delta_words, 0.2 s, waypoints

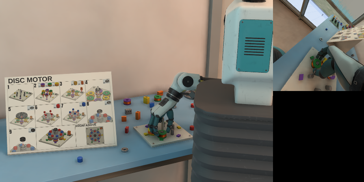R 100 747 1532, 0 100 -2, -88 -1 -47, 39, tips 14 20 124, 23 74 125, 6 74 125, -10 40 65, -21 39 60. Base. Camera 781, 0 35 94, 100 1 0

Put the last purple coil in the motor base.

R up 8 open 1t499500500i500500500m500500500r500501500l500500500 B500500500
